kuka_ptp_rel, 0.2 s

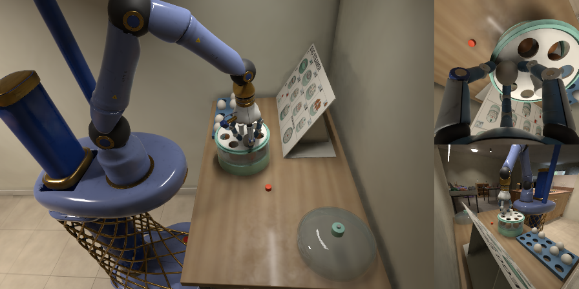R joints -10 24 15 115 -10 42 -74, 437 158 153, 1 0 -100, -27 96 -1, 45, tips 0 -30 146, 26 15 146, -26 15 146. Torso joints 565. Base. Camera 518 -543 780, -20 72 -67, 98 15 -13

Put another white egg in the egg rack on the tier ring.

PTP_REL {A1 0.36, A2 -1.42, A3 0.44, A4 -0.47, A5 0.60, A6 1.85, A7 -0.45}
GRIP(44.6)
